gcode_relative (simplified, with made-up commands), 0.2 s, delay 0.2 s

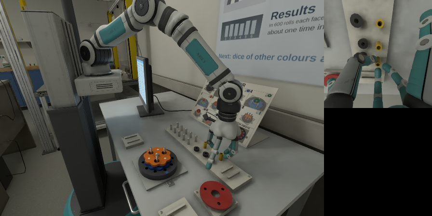R 511 -441 52, 0 0 -100, 77 -64 0, 22, tips 0 -18 147, 112 -37 129, 11 15 147, -12 16 147, -113 -37 129. Base. Camera 162 -835 436, 25 90 -37, 96 -28 -3

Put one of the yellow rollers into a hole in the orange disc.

G91 G1 X0.0 Y0.0 Z0.0 A0.0 B0.0 C0.0 S0.0
M100 (thumb) 0.0 2.9 0.0
M100 (middle) -1.6 -2.6 0.1
M100 (ring) 1.6 -2.0 0.1
